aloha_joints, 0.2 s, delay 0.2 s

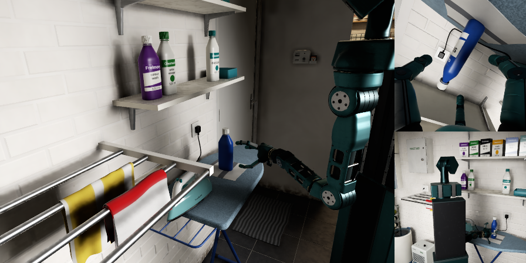R joints 81 -7 110 -15 -21 -81, 230 -467 1005, 69 -71 -16, 71 70 0, 123, tips 0 -69 152, 60 35 152, -61 35 152. Torso joints 722. Camera 736 624 1533, -23 -92 -33, -97 25 -4
[1.409, -0.116, 1.920, -0.260, -0.362, -1.420, 0.83, 0.000, -0.069, 0.152, 0.060, 0.035, 0.152, -0.061, 0.035, 0.152, 0.722]

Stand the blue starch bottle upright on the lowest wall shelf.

[1.310, 0.004, 1.732, -0.599, -0.341, -1.079, 0.73, 0.000, -0.065, 0.152, 0.052, 0.030, 0.152, -0.052, 0.030, 0.152, 0.722]
